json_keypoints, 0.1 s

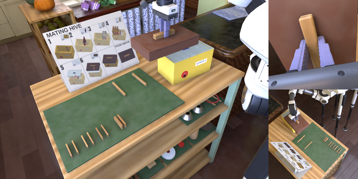R 688 44 246, 0 0 -100, 100 2 0, 20. Base. Camera 39 479 594, 71 -29 -64, -45 -89 -9
{"arm": {"points": [688.2, 43.6, 365.6, 667.9, 43.5, 245.7, 707.4, 44.4, 245.5]}, "base": [0.0, 0.0, 0.000]}

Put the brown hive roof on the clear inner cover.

{"arm": {"points": [689.0, -13.7, 368.6, 678.3, -13.6, 248.6, 698.5, -13.2, 248.5]}, "base": [0.0, 0.1, 0.000]}
